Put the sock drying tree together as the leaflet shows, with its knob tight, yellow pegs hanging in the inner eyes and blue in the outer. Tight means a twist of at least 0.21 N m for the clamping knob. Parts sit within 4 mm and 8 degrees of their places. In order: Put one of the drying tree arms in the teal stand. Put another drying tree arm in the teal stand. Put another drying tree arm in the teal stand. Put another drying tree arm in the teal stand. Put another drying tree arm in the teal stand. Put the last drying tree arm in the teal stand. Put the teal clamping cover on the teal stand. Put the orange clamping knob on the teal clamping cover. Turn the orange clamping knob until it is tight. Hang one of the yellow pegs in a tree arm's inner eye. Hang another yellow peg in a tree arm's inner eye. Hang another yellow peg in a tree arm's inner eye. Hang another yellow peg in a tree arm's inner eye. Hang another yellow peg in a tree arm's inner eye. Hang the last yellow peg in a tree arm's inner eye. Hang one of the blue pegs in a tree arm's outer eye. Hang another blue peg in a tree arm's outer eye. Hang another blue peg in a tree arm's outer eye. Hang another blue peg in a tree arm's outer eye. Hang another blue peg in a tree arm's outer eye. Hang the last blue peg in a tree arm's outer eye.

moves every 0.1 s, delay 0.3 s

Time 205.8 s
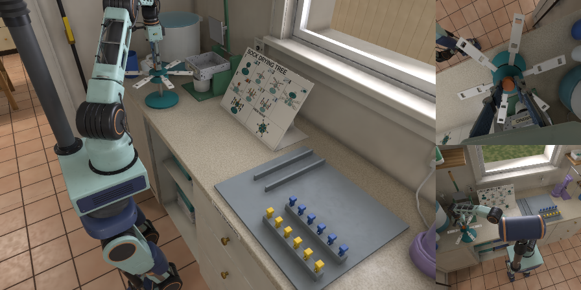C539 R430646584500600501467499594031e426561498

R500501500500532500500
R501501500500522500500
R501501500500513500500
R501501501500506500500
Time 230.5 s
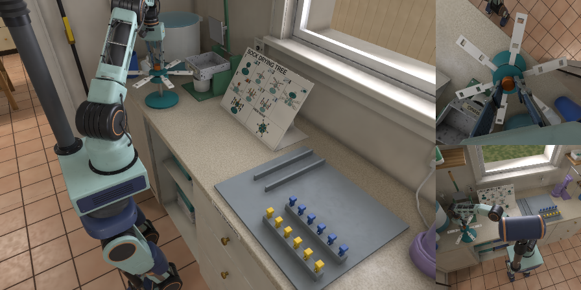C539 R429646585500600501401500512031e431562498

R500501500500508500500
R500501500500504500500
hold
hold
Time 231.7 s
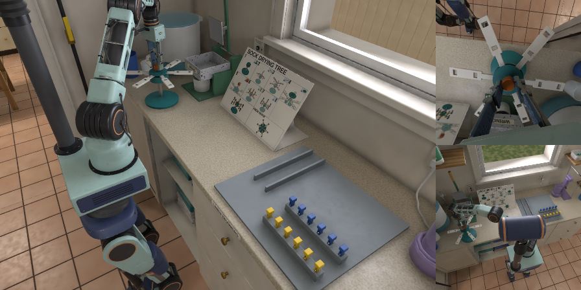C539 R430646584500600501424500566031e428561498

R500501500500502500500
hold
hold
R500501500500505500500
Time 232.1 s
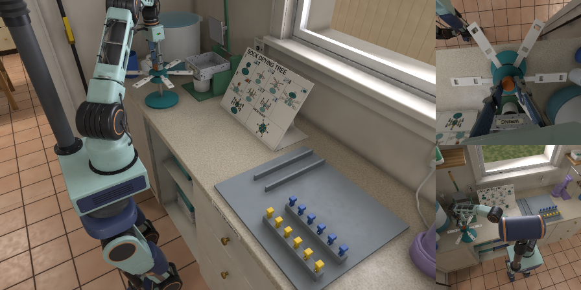C539 R430646584500600501435500576031e428561498

R500501500500512500500
R500501500500519500500
R500501500500524500500
R500501500500520500500
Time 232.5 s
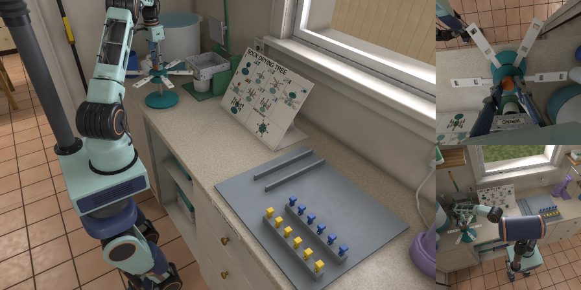C539 R430646584501600501438500578031e427561498

R500501500500514500500
R500501500500508500500
R500501500500504500500
R500501500500502500500
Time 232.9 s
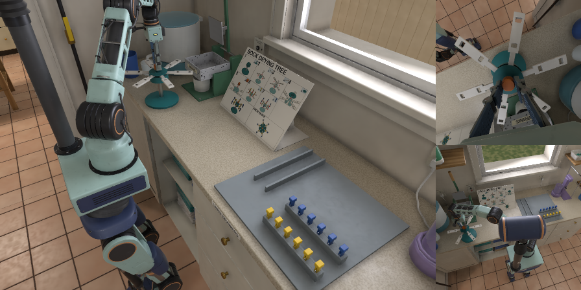C539 R430646584501600501464500593031e426561498

hold
hold
R500500500500506500500
R500500500500513500500
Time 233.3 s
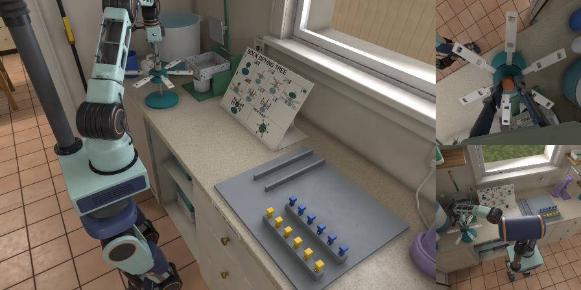C539 R430646584501600501472500596030e425561498

R500500500500519500500
R500500500500523500500
R500500500500521500500
R500500500500515499500
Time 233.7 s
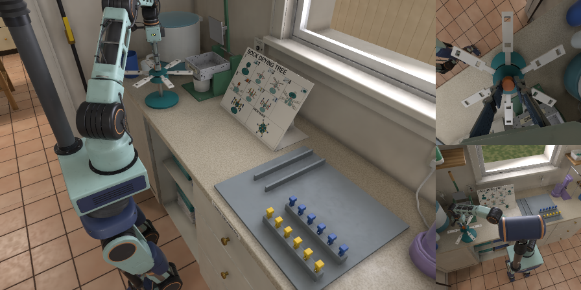C539 R430646584501600500481500598030e425561498

R500500500500509499500
R500500500500504500500
hold
hold
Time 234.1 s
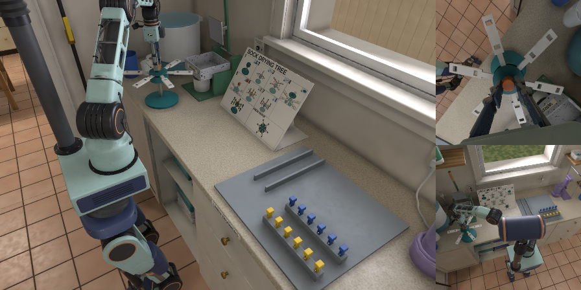C539 R430646584501600500509500600031e423561498

R500500500500507500500
R500500500500514500500
R500500500500520500500
R500500500500524500500
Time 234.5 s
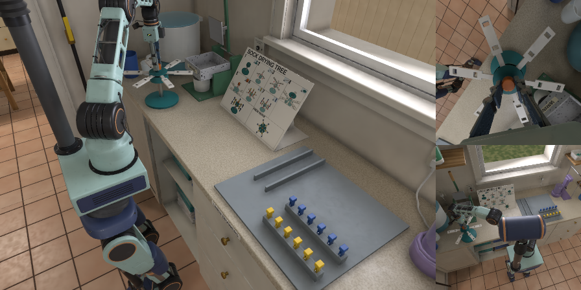C539 R430646584501600500512500599030e423561498

R500500500500521500500
R500500500500514500500
R500500500500509500500
hold
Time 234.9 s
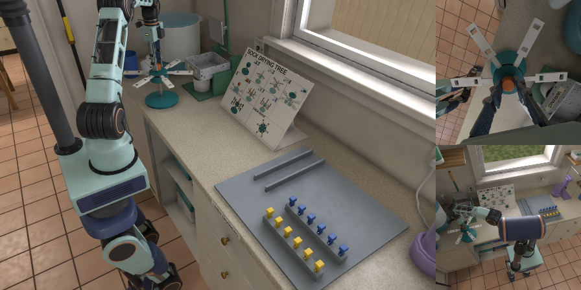C539 R430646584501600500539500592032e421561498

R500500500500502500500
hold
hold
R500500500500506500500
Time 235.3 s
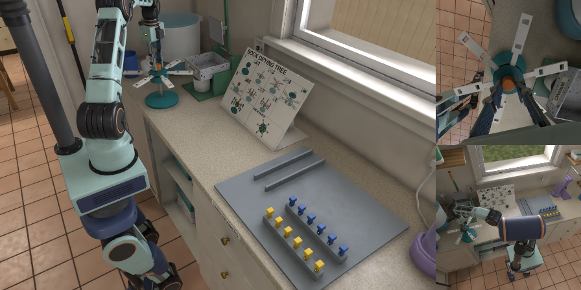C539 R430646584501600500552500586031e421561498

R500500500500512500500
R500500500500520500500
R500500500500524500500
R500500500500521499500
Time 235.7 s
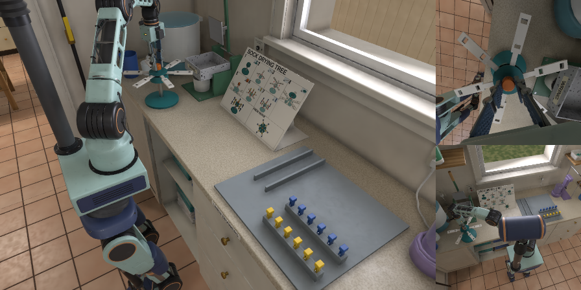C539 R429646584501600500555500583031e420561498

R500500500500514500500
R500500501500508500500
R500500500500505500500
hold
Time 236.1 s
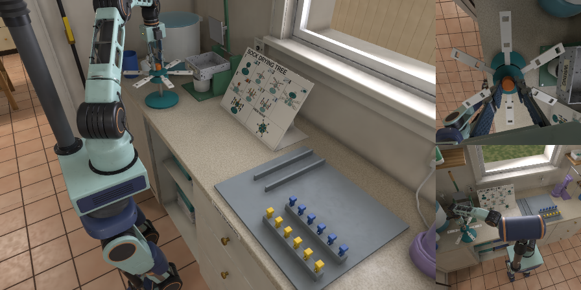C539 R429646584501600499578500563031e419561498

hold
R500500500500500500490
hold
hold
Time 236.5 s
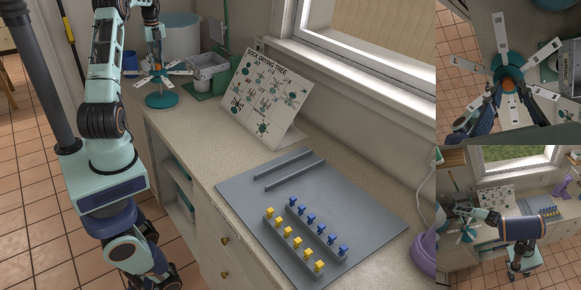C539 R429646584501600500582500557031e418561498

hold
hold
hold
R500500500500505500500
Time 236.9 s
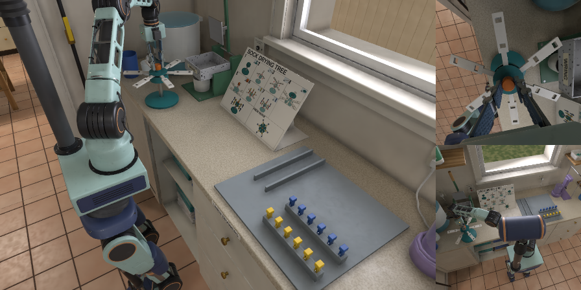C539 R429646584501600500582500557031e418561498

R500500500500509500500
R500500501500510500500
R500500501500510500500
R500500500500508500500
hold
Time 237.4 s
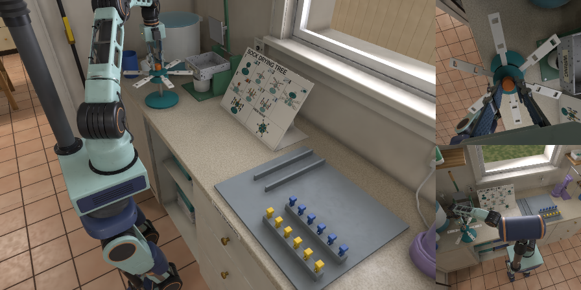C539 R429646584501600500586500551031e418561498

R501500500500502500500
hold
hold
hold
R501500499500506500500
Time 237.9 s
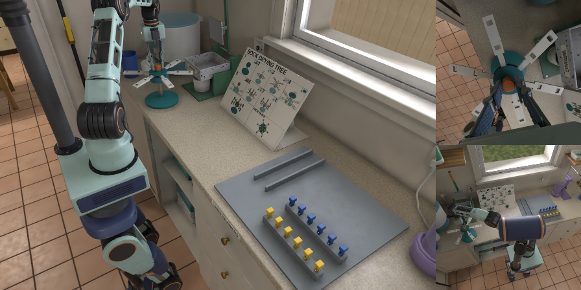C539 R429646584501600499590500544031e417561499

R501500499500510500500
R500500500500510500500
R500500500500509500500
R500500501500506500500
R500500501500504500500
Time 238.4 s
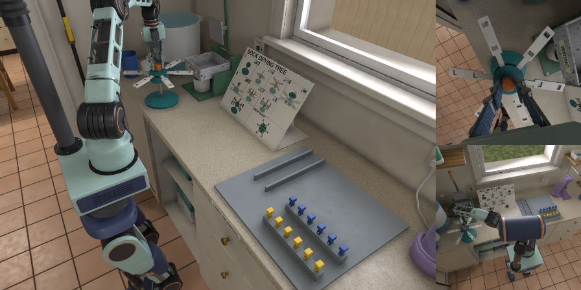C539 R429646584501600500593500536031e417561498

hold
hold
R500500500500505500500
R500500500500509500500
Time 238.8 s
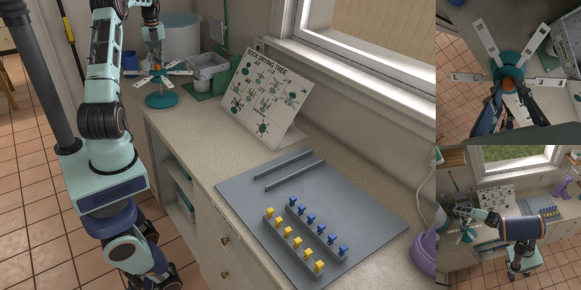C539 R429646584501600499596500528030e417561499

R500500500500510500500
R500500500500509500500
R500500500500507500500
R500500500500505500500
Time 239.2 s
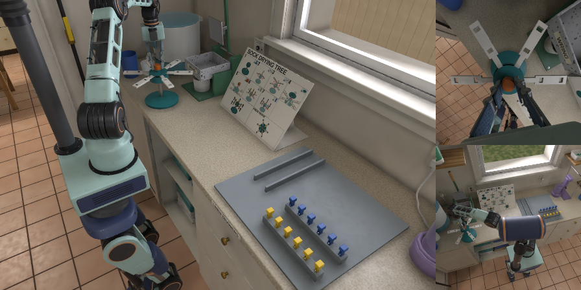C539 R429646584501600499598500521030e416561499

hold
hold
R500500500500502500515
R500500500500502500514
